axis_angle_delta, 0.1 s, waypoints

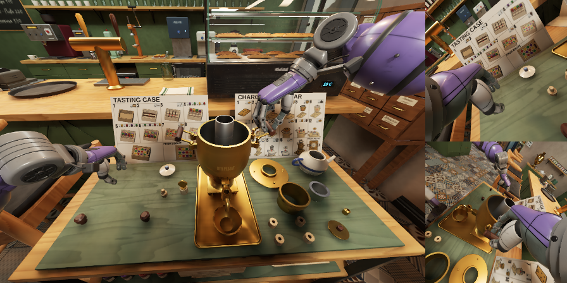R 518 -220 270, -3 -4 -100, 10 99 -4, 12, tips 15 33 124, 23 60 125, 6 60 125, -10 43 56. L 531 245 128, 9 -1 -100, -99 9 -9, 37, tips 15 -21 124, 24 -73 125, 6 -72 125, -10 -40 66. Base. Head -8 37. Camera 196 -12 478, 79 -11 -60, -14 -99 0

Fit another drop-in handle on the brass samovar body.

right position: 0.0 0.0 -1.1; rotation: 0.49 -0.47 -0.74 0.1; gripper: 0.0; thumb: 0.3 2.4 -1.0; index: -0.2 -1.2 -0.5; middle: 0.0 -1.1 -0.6; ring: 0.0 0.0 0.0
left position: 0.0 0.0 0.0; rotation: 0.07 0.05 -1.00 0.8; gripper: 3.6; thumb: 0.0 0.0 0.0; index: 0.0 -0.1 0.0; ring: 0.0 0.0 0.0
base: 0.0 0.0 0.0
head: 0.1 -0.2
